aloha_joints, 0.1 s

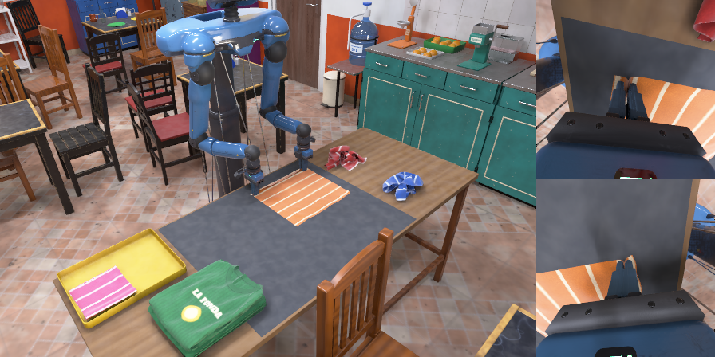R joints -18 -19 117 0 -98 -72, 307 -139 816, 1 1 -100, -100 0 -1, 2. L joints -6 -20 118 0 -97 -84, 307 192 813, 0 0 -100, 100 0 0, 9. Torso joints 721. Base. Camera 1606 -1106 1981, -64 52 -56, 65 76 -3
[-0.108, -0.351, 2.051, -0.004, -1.700, -1.461, 0.10, -0.319, -0.323, 2.038, 0.003, -1.707, -1.250, 0.02, 0.721, 0.000, 0.000, 0.000]

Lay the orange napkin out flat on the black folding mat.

[-0.110, -0.351, 2.051, -0.004, -1.700, -1.459, 0.18, -0.320, -0.324, 2.035, 0.002, -1.704, -1.250, 0.18, 0.721, 0.000, 0.000, 0.000]
